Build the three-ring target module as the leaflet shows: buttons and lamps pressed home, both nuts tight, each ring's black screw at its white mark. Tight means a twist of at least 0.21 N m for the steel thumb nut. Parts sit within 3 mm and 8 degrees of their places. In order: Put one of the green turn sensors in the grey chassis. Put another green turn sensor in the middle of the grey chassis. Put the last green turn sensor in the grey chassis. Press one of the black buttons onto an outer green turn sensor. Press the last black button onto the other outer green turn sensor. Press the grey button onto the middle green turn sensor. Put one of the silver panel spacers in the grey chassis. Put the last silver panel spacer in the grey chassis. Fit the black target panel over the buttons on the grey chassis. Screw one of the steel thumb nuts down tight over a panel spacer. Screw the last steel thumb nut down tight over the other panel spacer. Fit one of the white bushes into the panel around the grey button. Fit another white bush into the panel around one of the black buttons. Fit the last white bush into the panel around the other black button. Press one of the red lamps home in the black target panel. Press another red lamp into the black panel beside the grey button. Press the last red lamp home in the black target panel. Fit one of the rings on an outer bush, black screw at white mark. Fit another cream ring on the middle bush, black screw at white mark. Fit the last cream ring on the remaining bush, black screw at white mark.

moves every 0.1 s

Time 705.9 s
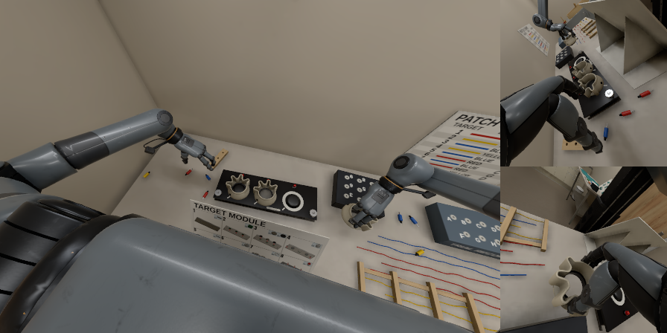C557 R600656293499600497426497433079t516497623i528595627m506591625r486543557e621560244 L443646344498600498402498518096t517511622i529396624m506396625r487460567e380572279 E517557

R481497509500483500500
R481498508500484500500
R482499508500484500500
R482499508500483500500e491499521
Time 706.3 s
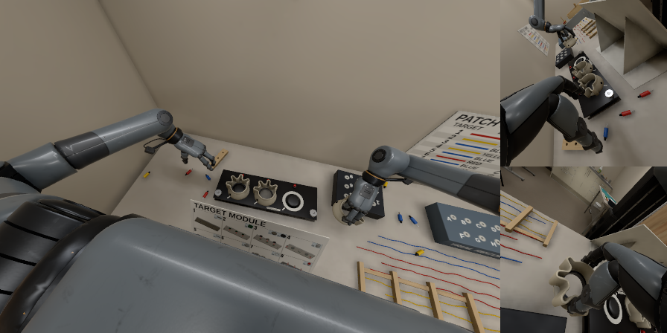C557 R592655298500600497445498416079t516497623i528595627m506591625r486543557e618561252 L443646344498600498402498518096t517511622i529396624m506396625r487460567e380572279 E517557

R483499507500483499500
R483499507500483499500
R482500507500483500500
R482500507500483500500
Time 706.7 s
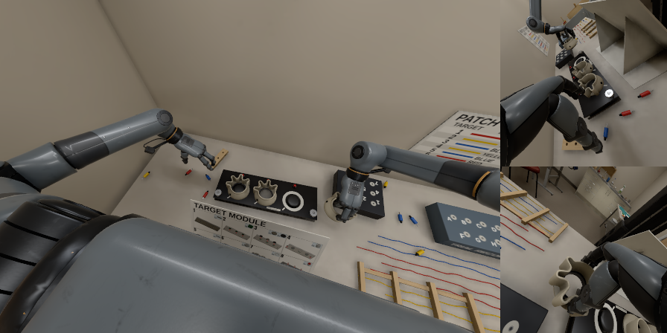C557 R585655301502600497469498405079t516497623i528595627m506591625r486543557e614560260 L443646344498600498402498518096t517511622i529396624m506396625r487460567e380572279 E517557

R483499507500483500500t502519501i500497500
R483499506500483500500
R482499507500483500500
R482500507500483499500
